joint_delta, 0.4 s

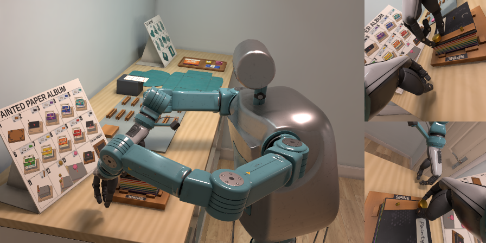R joints 104 5 -71 92 60 -84 47, 544 96 88, 0 0 -100, 80 59 0, 15, tips 16 26 124, 15 67 125, 7 45 70. L joints 107 46 -82 82 110 -67 -36, 614 197 48, 0 0 -100, -36 93 -1, 10, tips 15 -34 125, 21 -59 125, 4 -59 125. Torso joints 153. Base. Camera 641 1315 717, -18 -92 -35, -98 16 9

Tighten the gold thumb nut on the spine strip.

R500500500500500500500489t484508500i515492500m500500499 L500500500500500500500501t500501500i500500500m500500500
